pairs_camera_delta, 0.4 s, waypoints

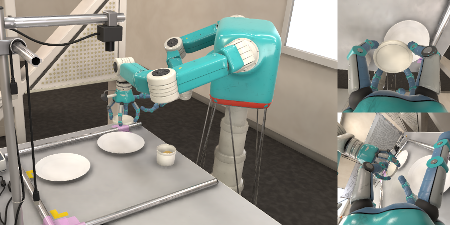R -111 -45 1624, -86 26 -44, 12 94 32, 36, tips 0 -25 123, 96 0 109, 0 25 123, -96 0 109. L -181 22 1546, -7 92 40, -99 -10 6, 80, tips 0 46 123, 49 0 123, 0 -47 123, -45 0 123. Camera 792, 7 -92 -39

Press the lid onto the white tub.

R: position x=-2 y=-65 z=-3 rotation rx=-8.4 ry=+20.1 rz=-12.0 grip=+1 thumb thumb_x=+0 thumb_y=+0 thumb_z=+0 index index_x=+0 index_y=+0 index_z=+0 middle middle_x=+0 middle_y=+0 middle_z=+0 ring ring_x=+1 ring_y=+0 ring_z=+0 | L: position x=+50 y=+38 z=-50 rotation rx=-0.5 ry=+8.4 rz=+3.7 grip=-15 thumb thumb_x=+0 thumb_y=-11 thumb_z=-1 index index_x=-18 index_y=+0 index_z=-2 middle middle_x=+0 middle_y=+19 middle_z=-2 ring ring_x=+18 ring_y=+0 ring_z=-3
